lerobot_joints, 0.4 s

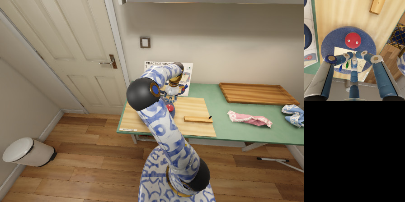R joints -56 42 -76 106 -135 -69 -14, 490 22 978, 0 0 -100, -94 34 0, 9, tips 0 -12 146, 11 6 147, -11 5 146. Torso joints 520. Base. Head 0 50. Camera 17 151 1540, 64 0 -77, 0 -100 0
{"j1.pos": -56.2, "j2.pos": 42.3, "j3.pos": -75.5, "j4.pos": 105.9, "j5.pos": -135.4, "j6.pos": -68.8, "j7.pos": -14.3, "grip.pos": 6, "thumb_x.pos": 0.0, "thumb_y.pos": -12.1, "thumb_z.pos": 146.2, "index_x.pos": 11.1, "index_y.pos": 5.6, "index_z.pos": 146.6, "middle_x.pos": -11.1, "middle_y.pos": 5.4, "middle_z.pos": 146.4, "t1.pos": 520.2, "forward.pos": 0.0, "left.pos": 0.0, "turn_left.pos": 0.0, "pan.pos": -0.1, "tilt.pos": 50.3}

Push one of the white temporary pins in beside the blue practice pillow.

{"j1.pos": -55.8, "j2.pos": 42.4, "j3.pos": -74.8, "j4.pos": 108.9, "j5.pos": -134.6, "j6.pos": -66.1, "j7.pos": -16.5, "grip.pos": 0, "thumb_x.pos": 0.0, "thumb_y.pos": -8.4, "thumb_z.pos": 144.5, "index_x.pos": 6.1, "index_y.pos": 2.0, "index_z.pos": 143.9, "middle_x.pos": -6.8, "middle_y.pos": 2.9, "middle_z.pos": 144.4, "t1.pos": 520.2, "forward.pos": 0.1, "left.pos": 0.0, "turn_left.pos": 0.0, "pan.pos": -0.2, "tilt.pos": 50.3}
